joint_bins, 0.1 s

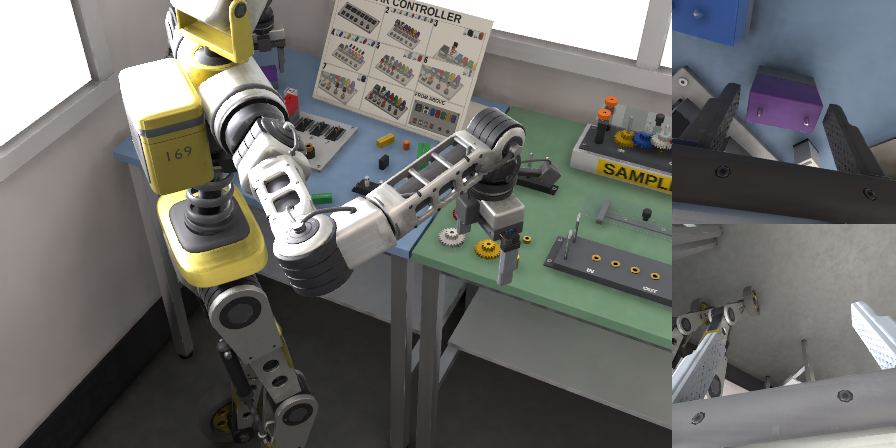R joints 50 104 -33 110 105 -104 12, 290 -475 352, 0 0 -100, 0 -100 0, 110. L joints -1 47 31 72 40 -98 46, 294 620 57, 0 0 -100, 99 -17 0, 73. Torso joints 482. Base. Camera -230 -1254 1232, 26 70 -67, 92 -38 -4

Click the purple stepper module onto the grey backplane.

128 128 128 128 128 128 128 255 129 128 127 127 128 129 128 168 128 128 128 128
